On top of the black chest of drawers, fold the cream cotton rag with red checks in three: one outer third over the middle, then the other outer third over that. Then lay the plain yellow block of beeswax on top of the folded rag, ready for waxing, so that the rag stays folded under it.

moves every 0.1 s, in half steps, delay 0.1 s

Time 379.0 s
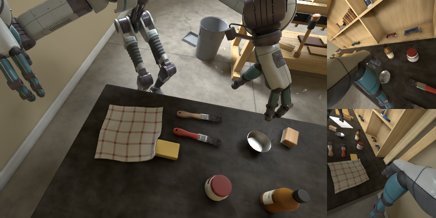C556 R412583331501600499554499416119t521486652i530630654m506630655e343607414 L574601329500600500446500584119t522514652i530370654m506370654e617590442

hold
R502504497500496500500t500503501i500497501m500496500 L492502502500508500500t500497501i500503501m500504500
R507508492500492500500t500507501i500493501m500493500 L478504506500518500500t500493501i500507501m500507500
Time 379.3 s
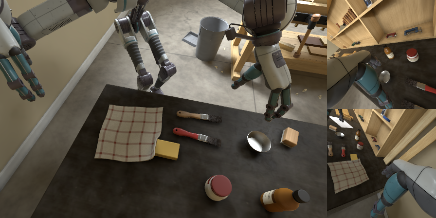C556 R412584331500600499555499416119t521487652i530629654m506629654e343607414 L574601329500600500448500585119t522513652i530371654m506371654e617590442

R511512490500490500500t500510501i500490501m500490500 L465506508500526500500t500490501i500510501m500510500
R514516488500488500500t500511500i500490500m500489500 L453510509500528500500t500489500i500510500m500511500
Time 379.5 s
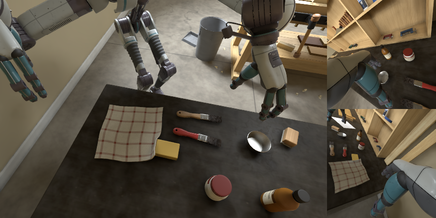C556 R413585330500600499558499418108t521494653i530622655m506623654e343607414 L570602330500600500456500590109t522506653i530378655m506377654e617591443

R516520484500486500500t500510500i500490500m500489500 L443512511500530500500t500490500i500510500m500511500
R519524479500486500500t500510500i500490500m500489500 L434514514499532502500t500490500i500510500m500511500
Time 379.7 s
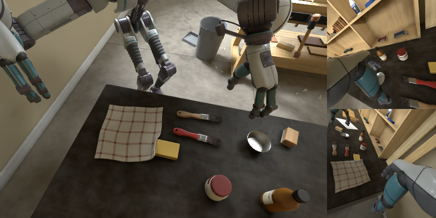C556 R415587328500600499562499421095t522500653i530615655m506616654e343606413 L564603331501600500466500594095t522500653i530384655m506384654e617593442

R520526477500486500500t500510500i500490500m500489500 L429514514499532502500t500490500i500510500m500511500
R522526478500486500500t500511500i500490500m500489500 L426516515502532501500t500489500i500510500m500511500e491512495
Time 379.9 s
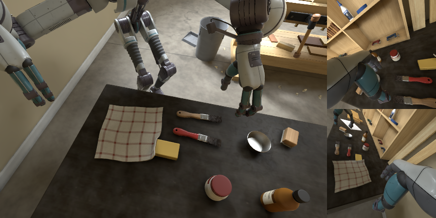C556 R417590326500600500566500425082t522506653i530609655m506609654e344605412 L556604333500600499478501597083t522494653i530391655m506391654e616595442

R522526478498486499500t500512500i500489500m500489500 L425516517502534501500t500489500i500511500m500511500e489508491
R521528480499486497500t500511500i500489500m500489500 L425516517501534503500t500489500i500511500m500511500e488514493
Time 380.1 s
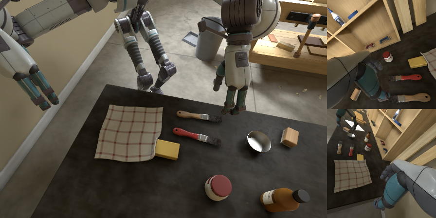C556 R420593324500600500570500428068t521513653i530602655m506602655e344604412 L548606335501600500490500600069t522487653i530398655m506398654e615596441

R521530480501484498500t500510500i500489500m500489500 L425518517501536503500t500490500i500511500m500511500
R520528477500484500500t500509500i500489500m500489500 L426516515500538500500t500491500i500511500m500511500
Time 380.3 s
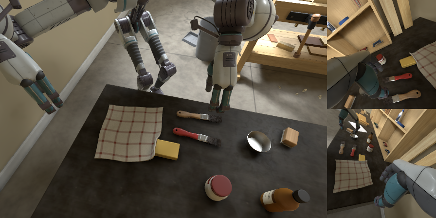C556 R422596322500600500574500433055t521520653i530595655m506595655e344603411 L540608336500600500504500600055t522480653i530405655m506405654e613598440

R520528477498484499500t500509500i500494500m500495500 L426518515500538500500t500491500i500506500m500505500
R521528480498484499500t500502500i500495500m500495500 L426518515501536503500t500497500i500505500m500505500
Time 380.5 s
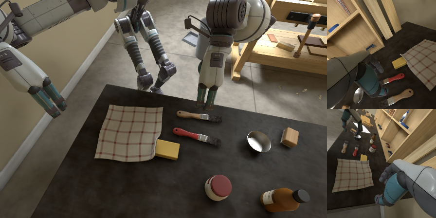C556 R424599319500600500578500437043t521525653i530589655m506589655e344601410 L532610338501600500518500598044t522475653i530411655m506411654e611599439

R521528480500484500500t500503500 L425518517501536503500t500493498i500508498m500504499
R519528479500484500500t500499500m500499500 L425518517499538502500t500501500i500502500m500501500
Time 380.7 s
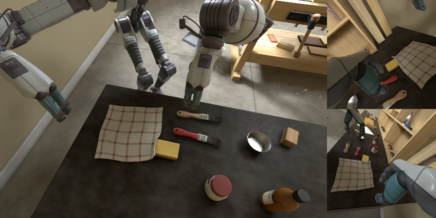C556 R426602317500600500581500442041t521526653i530587655m506587655e344599409 L524612340500600500531500595039t522473653i530414654m506413654e609602437

R519530479498484499500t501509498i500493498m500497499 L426518515500538500500t500498500m500501500
R518530481498484499500t500501500i500500499m500499500 L426518515502538501500t500491499i500505499m500503499
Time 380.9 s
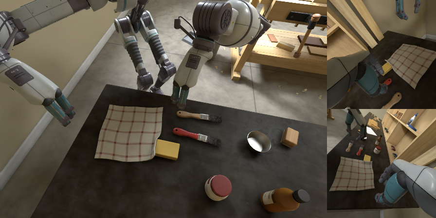C556 R429605315500600500585500447038t522528653i530585655m506587654e344597408 L516614341501600500544500590038t522472653i530414655m506413654e606603435

R518530481498484499500t500503500i500499500m500499500 L426518515501538503500t500500501i500499500m500500501e472510481
R520530482501484498500t499498501i500504501m500501500 L425520517501538503500t500501500m500499500
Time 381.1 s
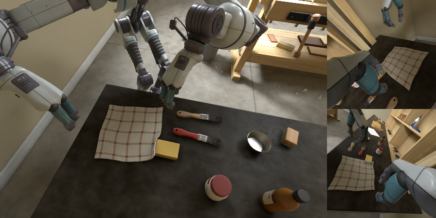C556 R431609312500600500588500453035t522530653i530585654m506586654e345594406 L508616343500600500557500582030t522467652i530418654m506415654e602604433

R520530482501484498500m500501500 L428520516500538500500
R518530481498484499500 L426520515500538500500t500501500
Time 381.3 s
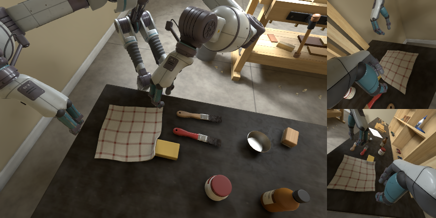C556 R433612311500600500591500458037t521529653i530586655m506586654e345590404 L500618345501600500568500573037t522470653i530414655m506413654e598605431

R518532481498484499500 L426520515499538502500
R517532482500484500500 L428520516501536503500
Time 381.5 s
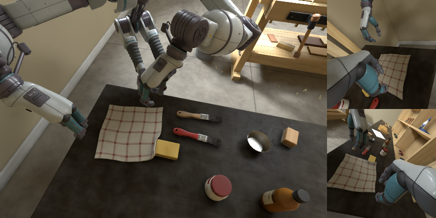C556 R435615309500600500593500464037t521529653i530587655m506587654e346586403 L492620346500600499578500563037t522471653i530414655m506413654e594607428

R517532482500484500500 L428522516502536501500
R517534482498484499500 L428524516500536500500e457498475
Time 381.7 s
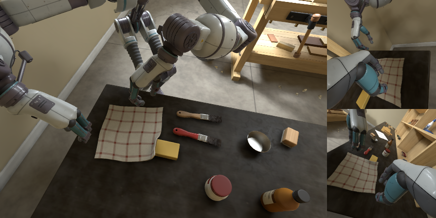C556 R437619307500600500595500470037t521529653i530587655m506587654e346581401 L484622348500600500586500552037t522471653i530414655m506413654e589608426

R515534483498484499500 L426524515500536500500e469472475
R516534484500486500500 L429524514500534500500e474454473
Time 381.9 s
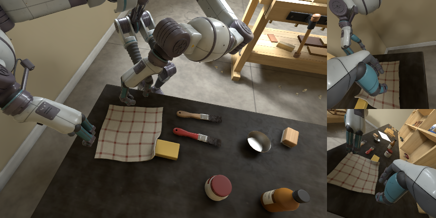C556 R438623305500600500597500475037t521529653i530587655m506587654e348575398 L476625350501600500592500539037t522471653i530414655m506413654e585606423

R516534484501486498500 L428524516500532500500e472448472
R517536487501486498500 L431528515501532503500e468446472
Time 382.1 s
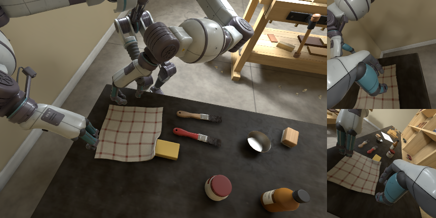C556 R440626303500600500598500480037t521529653i530587655m506587654e350567396 L469628352501600500596499528037t522471653i530414655m506413654e582600420

R515536486498486499500 L431528515501532503500e462450473
R515534486498486499500 L433530512499530502500e457454475
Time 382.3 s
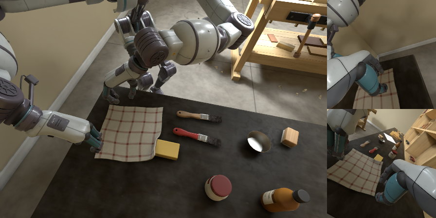C556 R442630302500600500599500486037t521529653i530587655m506587654e353561393 L461631353500600500599500516037t522471653i530414655m506413654e578594417

R511532490500488500500 L439528513500528500500e453462477
R508526491500488500500 L453524509502528501500e456470481
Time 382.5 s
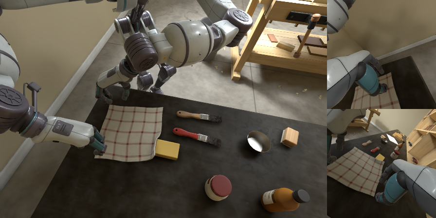C556 R443634300500600500600500490037t521529653i530587655m506587654e356558390 L454634355501600500600499505037t522471653i530414655m506413654e572590414

R506520494498490499500 L465520508502520501500e468484488
R505514496 L479514504499510502500
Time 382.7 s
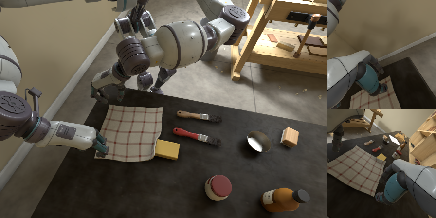C556 R443636300500600500600500494037t521529653i530587655m506587654e358556388 L450636355500600500600500496037t522471653i530414655m506413654e568588413

R503506499 L489506503
R502500501500500500500 L497502501500500500500
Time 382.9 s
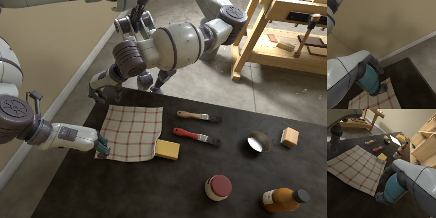C556 R444637299500600500600500495037t521529653i530587655m506587654e359556388 L449637356500600500600500495037t522471653i530414655m506413654e567588412

hold
hold
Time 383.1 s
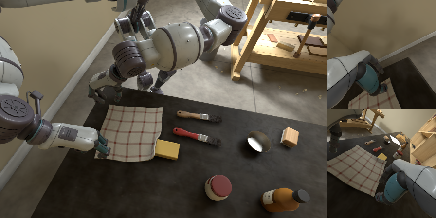C556 R444637300500600500600500495037t521529653i530587655m506587654e359556388 L449637356500600500600500495037t522471653i530414655m506413654e567588412

L500502500
R501510503 L500510500
R502524508 L497522501
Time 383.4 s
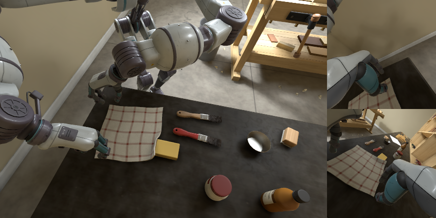C556 R444637300500600500600500495037t521529653i530587655m506587654e359556388 L449638356500600500600500495037t522471653i530414655m506413654e567589412

R504538514 L496534500
R504546514 L496540500
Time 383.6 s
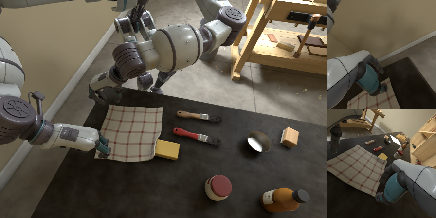C556 R444640301500600500600500495037t521529653i530587655m506587654e358557388 L448640356500600500600500495037t522471653i530414655m506413654e567591413

R503546511 L497540501
R503540506 L500536500
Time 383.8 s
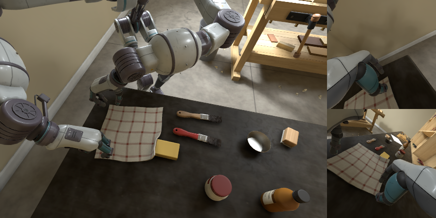C556 R445645302500600500600500495037t521529653i530587655m506587654e358559387 L448645356500600500600500495037t522471653i530414655m506413654e566594413

R501530503 L500526500
R500516500 L500516500
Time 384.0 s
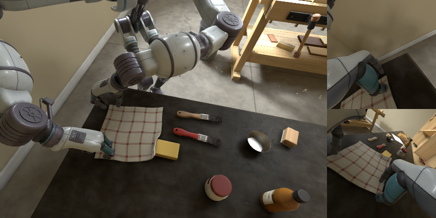C556 R445649303500600500600500495037t521529653i530587655m506587654e359559387 L448649356500600500600500495037t522471653i530414655m506413654e566596413

R500506500 L500508500
R502504501t500501500 L500504500
